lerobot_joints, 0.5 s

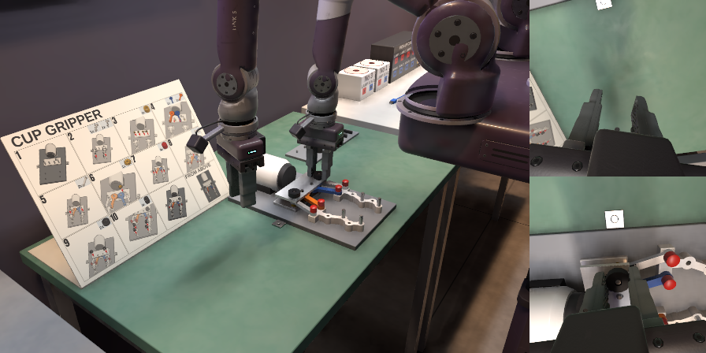R joints -33 60 8 104 1 7 115, 372 13 61, 0 1 -100, -99 -12 0, 26. L joints 18 50 -1 125 -1 6 -129, 374 289 131, 0 0 -100, -92 39 0, 37. Torso joints 920. Base. Camera -127 858 571, 54 -69 -47, -79 -61 -2
{"right_j1.pos": -32.7, "right_j2.pos": 59.9, "right_j3.pos": 8.5, "right_j4.pos": 104.0, "right_j5.pos": 1.4, "right_j6.pos": 7.1, "right_j7.pos": 114.7, "right_grip.pos": 28, "left_j1.pos": 17.6, "left_j2.pos": 50.5, "left_j3.pos": -1.1, "left_j4.pos": 124.8, "left_j5.pos": -1.0, "left_j6.pos": 5.8, "left_j7.pos": -129.3, "left_grip.pos": 39, "t1.pos": 920.1, "forward.pos": 0.0, "left.pos": 0.0, "turn_left.pos": 0.0}

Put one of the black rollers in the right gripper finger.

{"right_j1.pos": -32.7, "right_j2.pos": 59.0, "right_j3.pos": 8.4, "right_j4.pos": 104.7, "right_j5.pos": 1.3, "right_j6.pos": 7.5, "right_j7.pos": 115.7, "right_grip.pos": 39, "left_j1.pos": 17.6, "left_j2.pos": 50.5, "left_j3.pos": -1.1, "left_j4.pos": 124.8, "left_j5.pos": -1.0, "left_j6.pos": 5.8, "left_j7.pos": -129.3, "left_grip.pos": 39, "t1.pos": 920.2, "forward.pos": 0.1, "left.pos": -0.1, "turn_left.pos": 0.0}
